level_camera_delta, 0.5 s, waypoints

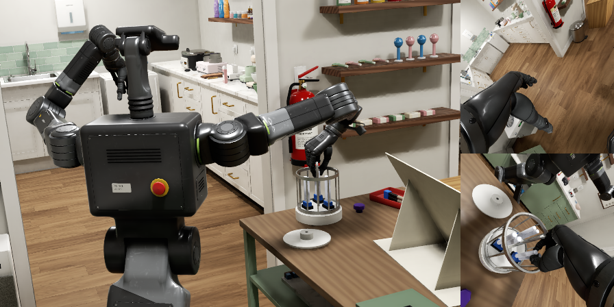R 243 592 1967, -11 98 18, -90 -2 -44, 1, tips 16 35 124, 16 57 125, 7 45 63, -10 43 56, -22 42 51. L -377 315 2114, 0 100 0, -19 0 -98, 96, tips 15 12 123, 21 -106 124, 4 -106 125, -13 -107 122, -28 -104 102. Base. Camera 1625, -2 25 97, 100 7 0

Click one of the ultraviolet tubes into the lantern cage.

R501507500500500500499t501510497i502489496m500500500r501499501l501499501 L500500500499500500500 B500500500
